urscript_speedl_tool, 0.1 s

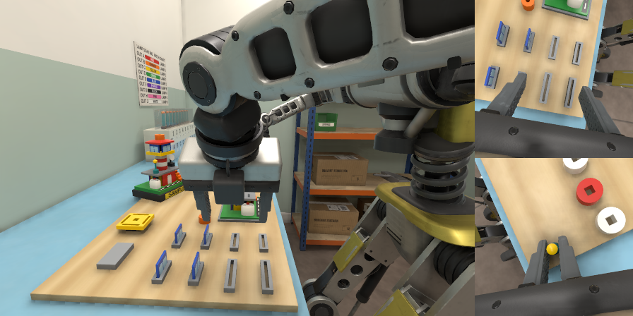R 69 243 831, -16 87 -48, -95 0 31, 14. L -4 151 315, 3 87 50, 100 0 -6, 72. Base. Camera 274, 0 22 98, 100 0 0

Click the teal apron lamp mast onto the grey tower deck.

speedl(in_tool([0.066, 0.001, -0.075, 0.00, 0.00, 0.00]), a=5) # right
rq_move(255) # right
speedl(in_tool([0.000, 0.000, 0.000, 0.00, 0.00, 0.00]), a=5) # left
rq_move(89) # left
set_base([0.000, 0.000, 0.00])
